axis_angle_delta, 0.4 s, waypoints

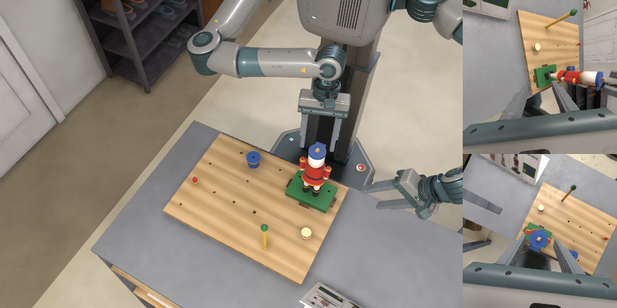R 511 127 1145, 22 7 -97, 30 -95 0, 72. L 539 323 1043, 0 -64 -77, 1 -77 64, 61. Base. Camera 1194 330 2101, -46 -34 -82, -51 86 -7

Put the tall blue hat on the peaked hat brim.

right position: -3.0 -7.4 0.7; rotation: 0.19 0.42 0.89 3.5
left position: 0.0 0.0 0.0
base: 0.0 0.0 0.0
